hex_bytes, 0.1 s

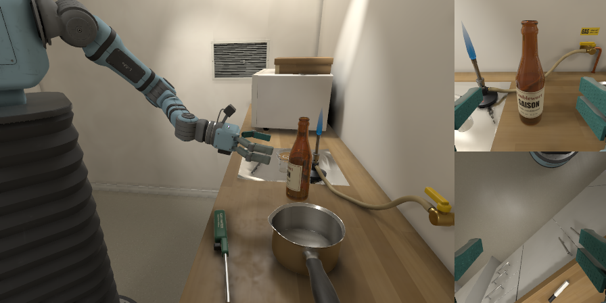R -413 157 25, 0 100 0, 81 0 59, 120. L 111 234 622, 97 21 -14, -14 1 -99, 120. Camera 383, -1 37 93, 100 2 0

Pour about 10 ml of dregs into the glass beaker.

8008008008008008000007C5805862800800800000
